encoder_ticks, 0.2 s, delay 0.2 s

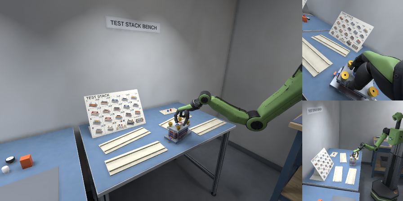R joints 24 6 93 -76 27, 625 -205 135, 12 17 -98, 91 -40 4, 36, tips 15 21 124, 24 72 125, 7 72 125, -10 40 66. Torso joints 790. Base. Camera 539 613 559, 32 -89 -32, -94 -34 1
2320,2121,3107,1178,2355,36,15,21,124,24,72,125,7,72,125,-10,40,66,790,0,0,2048

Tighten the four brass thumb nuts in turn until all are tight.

2293,2164,3160,1155,2047,36,15,21,124,24,72,125,7,72,125,-10,40,65,790,0,0,2048
